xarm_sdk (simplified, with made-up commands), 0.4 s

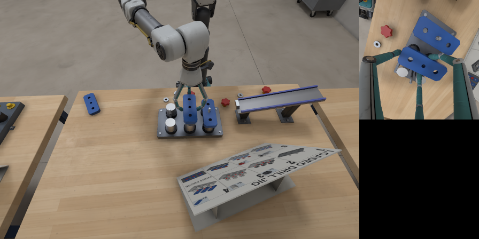R 674 -298 129, 1 0 -100, 97 -26 1, 77, tips 0 -62 200, 31 19 199, -32 20 199. Base. Camera 1083 -436 679, -53 12 -84, 26 96 -3
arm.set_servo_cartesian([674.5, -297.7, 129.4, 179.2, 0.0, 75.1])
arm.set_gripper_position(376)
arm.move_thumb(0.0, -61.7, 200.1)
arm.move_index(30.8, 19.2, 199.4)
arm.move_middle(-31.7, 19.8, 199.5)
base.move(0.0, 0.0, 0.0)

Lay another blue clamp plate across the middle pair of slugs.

arm.set_servo_cartesian([674.7, -297.2, 121.0, 179.1, 0.0, 75.2])
arm.set_gripper_position(304)
arm.move_thumb(0.0, -56.7, 200.2)
arm.move_index(-2.1, 12.6, 190.4)
arm.move_middle(2.2, 12.5, 190.4)
base.move(0.0, -0.1, 0.0)
